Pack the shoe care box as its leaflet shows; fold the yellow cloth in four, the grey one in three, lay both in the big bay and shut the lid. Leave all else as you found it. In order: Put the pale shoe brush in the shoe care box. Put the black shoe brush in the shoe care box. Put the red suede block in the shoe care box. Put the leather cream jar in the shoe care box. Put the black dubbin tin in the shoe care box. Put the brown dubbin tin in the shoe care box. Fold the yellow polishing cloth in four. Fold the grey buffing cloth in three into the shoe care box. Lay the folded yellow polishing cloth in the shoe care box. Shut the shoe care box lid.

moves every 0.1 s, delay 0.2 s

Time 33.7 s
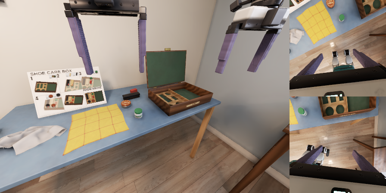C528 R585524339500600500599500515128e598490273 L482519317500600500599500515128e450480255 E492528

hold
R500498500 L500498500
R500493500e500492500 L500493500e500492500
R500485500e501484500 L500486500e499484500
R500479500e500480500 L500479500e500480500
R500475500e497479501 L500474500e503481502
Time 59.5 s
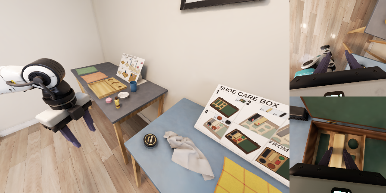C536 R706625181525593528574500433045e614562160 L435591299500600500527500596061e370529262 E511536

E371513
E383512
E408509
E443505
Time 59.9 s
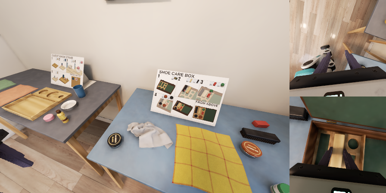C539 R700623295507593537598500481045e633560229 L407590255500600500473500596061e371528189 E479539

hold
hold
hold
hold
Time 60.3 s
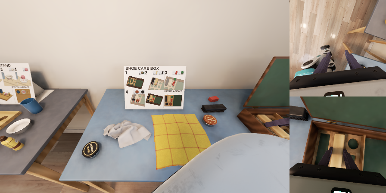C540 R684623332500593538600500501045e630560254 L404590236500600500455500589061e381528164 E468540

hold
hold
R500500500500500500510
R500500500500500500507
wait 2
R500499500
R500490500
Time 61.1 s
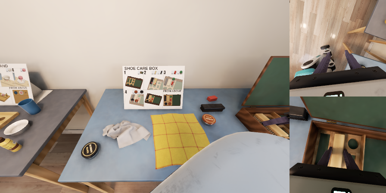C540 R683623333500593538600500501052e630560255 L404590236500600500455500589061e381528164 E468540

R499478501
R499466501
R499459501499501500503
R492463502495506502500
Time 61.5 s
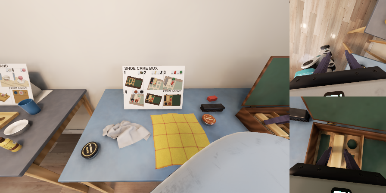C540 R683616333500593538600500501052e631556254 L404590236500600500455500589061e381528164 E468540

R483471505491511504507
R477482507489516504500
R473490507487519504504
R472494505488519505500
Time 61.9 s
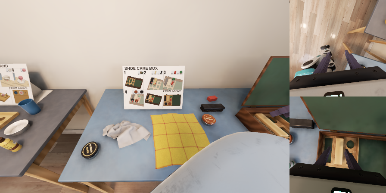C540 R678601334500596529599503489059e632548257 L404590236500600500455500589061e381528164 E468540

R471496504490520504505
R469498504491522503500
R467500505493523503504e499501508
R468502505495522503500e499504506
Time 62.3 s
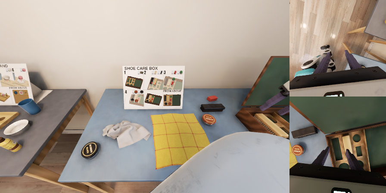C540 R667599336501599513593504462068e632545261 L404590236500600500455500589061e381528164 E468540

R470503506497521503504
R472505508498520502500
R472506510499520502500
R471508514500520502500
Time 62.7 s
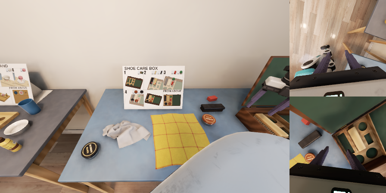C540 R651600339501600505572503430076e632545265 L404590236500600500455500589061e381528164 E468540

R471510518500521501500
R474510518500519501500
R477510519500516501503
R477512524500516501500
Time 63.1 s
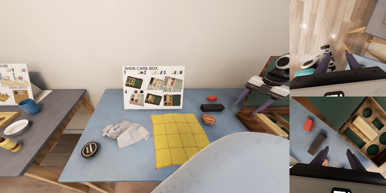C540 R639604346501600503546503412076e631545270 L404590236500600500455500589061e381528164 E468540

R474514530499517501500
R474515534499518501500
R475516536499517500500
R481513530499514500500
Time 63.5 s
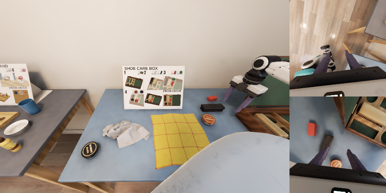C540 R628609357500600502522502403079e628543283 L404590236500600500455500589061e381528164 E468540

R487508521499510500500
R494504510
R498501503
hold
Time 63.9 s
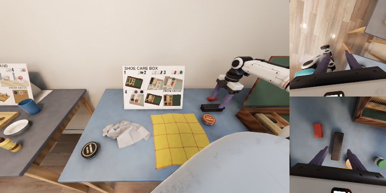C540 R620614369500600500503500400079e622541294 L404590236500600500455500589061e381528164 E468540

hold
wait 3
R501500499
hold
hold
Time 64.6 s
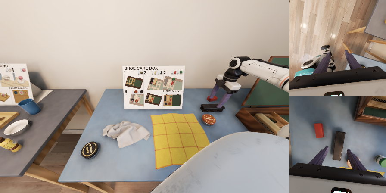C540 R620614369500600500503500400079e623541294 L404590236500600500455500589061e381528164 E468540

hold
R501512500500500500490
R502524499500500500482
R503527499
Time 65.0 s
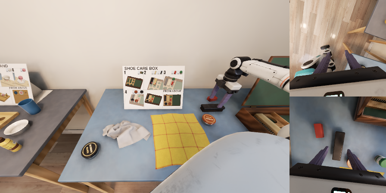C540 R621616369500600500503500400079e623541294 L404590236500600500455500589061e381528164 E468540

R502523499500500500477
R500514500
R499505501500500500475
R500501500
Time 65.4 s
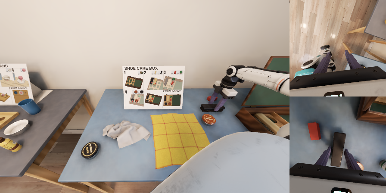C540 R621626369500600500504500400056e622541295 L404590236500600500455500589061e381528164 E468540

hold
hold
R500498500
R500489500
R500477499
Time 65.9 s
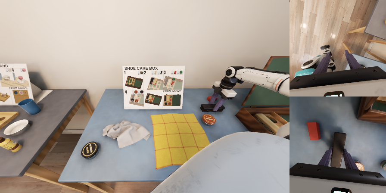C540 R621626368500600500503500400045e622541295 L404590236500600500455500589061e381528164 E468540

R501466494500498500500e505503489
R504460487500496501500e508506483
R508465473500492501500
R512474459500488501500
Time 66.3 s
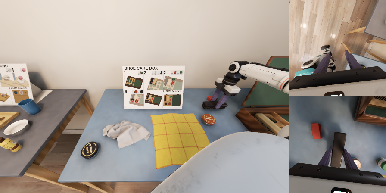C540 R622614367500600500506500400045e625542290 L404589236500600500455500589061e381528164 E468540

R516481451499486501500
R517484450499485502500
R516487456499484502500
R515490463499484501500
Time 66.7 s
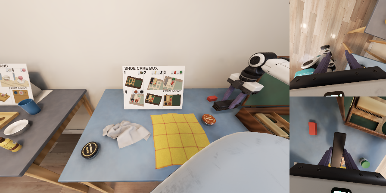C540 R628603349499600501524501403045e631546271 L404590236500600500455500589061e381528164 E468540

R515491469499485501500e503493472
R516491473500485501500e503483475
R519490477500482502500e501484477
R521490480500479502500e501486484
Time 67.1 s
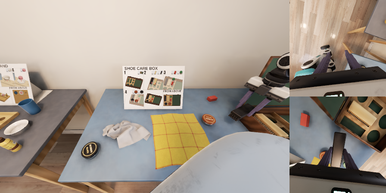C540 R634599333496600501546502411045e633544257 L404590236500600500455500589061e381528164 E468540

R525492486501476502500e499487490
R528493491501474501500e500495499
R528495499502473501500
R527499505502473501500
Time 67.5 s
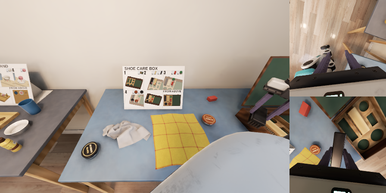C540 R645595325493600500573505432045e633539253 L404590236500600500455500589061e381528164 E468540

R526502508502474501500
R525504510502475501500
R525507511502476501500
R524512510503477501500
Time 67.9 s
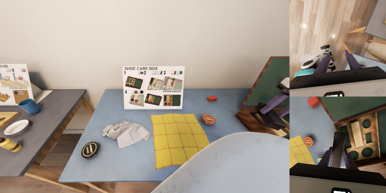C540 R657595327490599500594510467045e632539261 L404590236500600500455500589061e381528164 E468540

R520521508503482500500
R514528505502487500500
R507528503
R502522501500498499500
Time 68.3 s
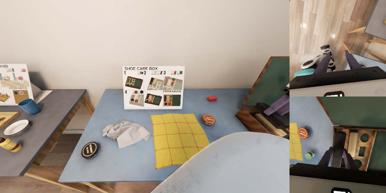C540 R665601331487599500599512495045e632540269 L404590236501600500455500589061e381528164 E468540

R500512501
hold
hold
hold
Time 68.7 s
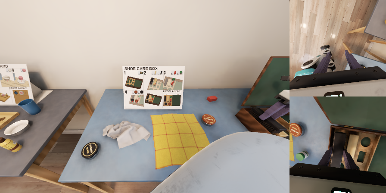C540 R667610331488599500599512501045e631542271 L404590236500600500455500589061e381528164 E468540

R500508499
R499517500
R499521501
R499520501
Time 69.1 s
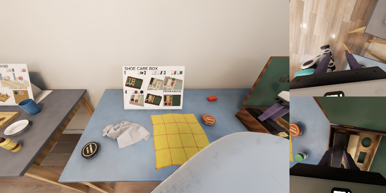C540 R667614332488599500599512501045e631543271 L404590236500600500455500589061e381528164 E468540

R500516500
R501512500
R500510500
R500509500
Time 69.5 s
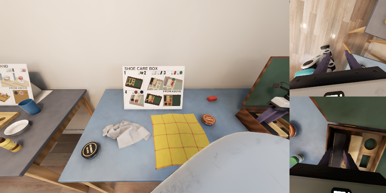C540 R667622332488599500599512501045e631545272 L404590236500600500455500589061e381528164 E468540

R500505500
hold
hold
R500500500500499500510
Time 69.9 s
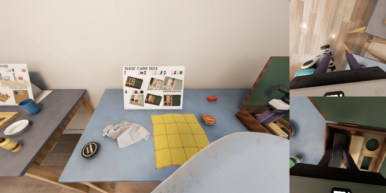C540 R667624332488599500599512501045e631546272 L404590236500600500455500589061e381528164 E468540

R500500500500499500504
hold
hold
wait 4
R501494500
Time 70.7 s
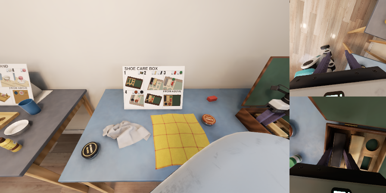C540 R667624332488599500599512501049e631546272 L404590236500600500455500589061e381528164 E468540

R502484500
R503472499
R504462499
R501461501500504498503
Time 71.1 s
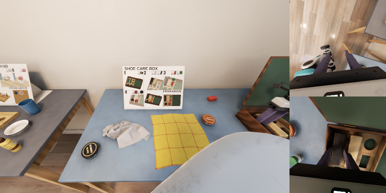C540 R668617332488599500599512502049e631544272 L404590236500600500455500589061e381528164 E468540

R495466503500510495500
R488475503499517493507
R481484504500523492500
R476492506500526493504e502500486
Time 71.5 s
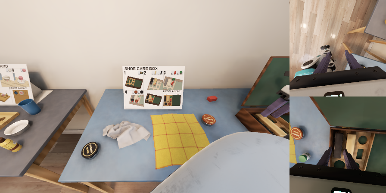C540 R666602333495600501599505487056e632539267 L404590236500600500455500589061e381528164 E468540

R474497507500528496500
R474501511501527498504
R476505515501525498500
R479507519502522498500
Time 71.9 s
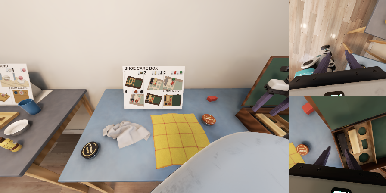C540 R655600336504600502586497448064e632539262 L404590236500600500455500589061e381528164 E468540

R483508521502518497500
R486508525503516496503
R486509532504516494500
R487510534504514493500
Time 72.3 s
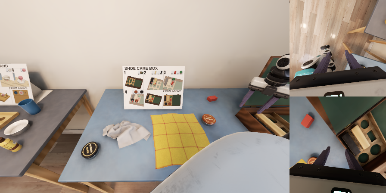C540 R647603346510599503566495425067e632538269 L404590236500600500455500589061e381528164 E468540

R490509530504511494500
R492508531505510493500
R491509538506511491500
R490510545506512489500
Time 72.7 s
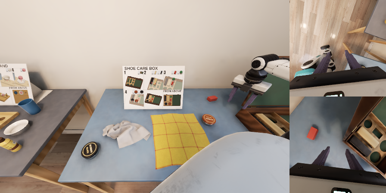C540 R642607360522597506550494413067e628538281 L404590236500600500455500589061e381528164 E468540

R491511551507512488500
R492511552508510488500
R493510550508509488500
R494508542507507489500
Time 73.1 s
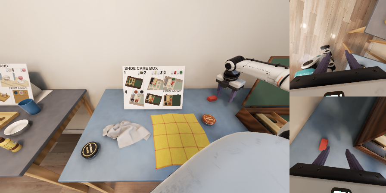C540 R638612381539592510533496406067e618541301 L404590236500600500455500589061e381528164 E468540

R496505530505505492500
R498502518503503495500
hold
R500500501501500499500
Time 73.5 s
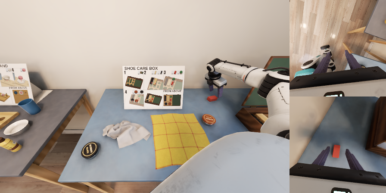C540 R636615396551585512524499403067e607544314 L404590236500600500455500589061e381528164 E468540

R501500500
hold
R501506500500500500491
R503518499500499500500
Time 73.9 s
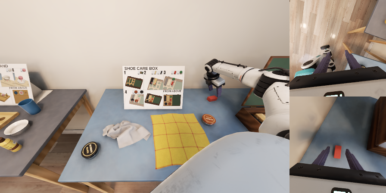C540 R636615396552585512523500403067e607544314 L404590236500600500455500589061e381528164 E468540

R504525499500499500482e497503503
R503525499
R500518500500500500492
R500510500
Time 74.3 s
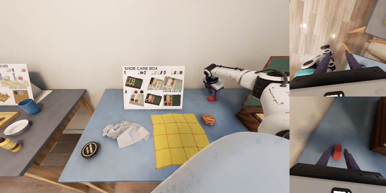C540 R637624396552585513524500403049e605546315 L404590236500600500455500589061e381528164 E468540

R500503500500500501475
hold
R500500500
hold
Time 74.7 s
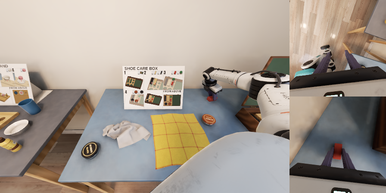C540 R637627396551585512524500403031e604547315 L404590236500600500455500589061e381528164 E468540

R500494500
R500484500
R500472498500499500500
R500462495
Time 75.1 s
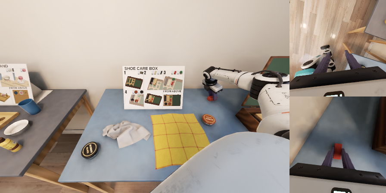C540 R637624395551585512524500403031e605546315 L404590236500600500455500589061e381528164 E468540

R501461488499498501500
R501469481497496502500
R501478476496494503500
R501484473496494503500
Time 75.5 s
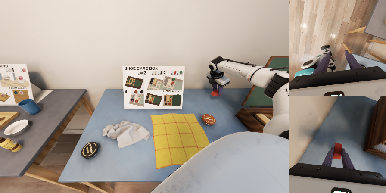C540 R637609392550586514527499404031e611542310 L404590236500600500455500589061e381528164 E468540

R501486471496493504500
R501486472495492505500
R501486473495491505500
R501486474495489505500e514502475
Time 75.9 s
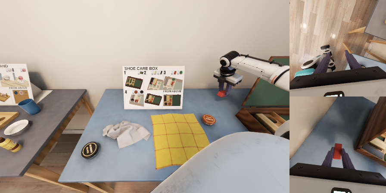C540 R637601378543589514539495408031e622539295 L404590236500600500455500589061e381528164 E468540

R501485476494486507500e512503476
R501486478494484508500e510502480
R501489479494481509500e507503480
R502492479494478510500
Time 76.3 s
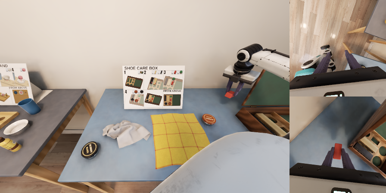C540 R638594367530594514558493419031e627540284 L404589236500600500455500589061e381528164 E468540

R502497479495477510500
R501502479496480509500
R501503485498487506500
R500501493
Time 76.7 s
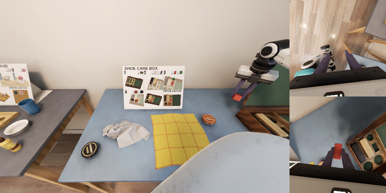C540 R639593358511598514582499443031e630541275 L404590236500600500455500589061e381528164 E468540

R500500499499499500500
hold
R500500500
B499500495
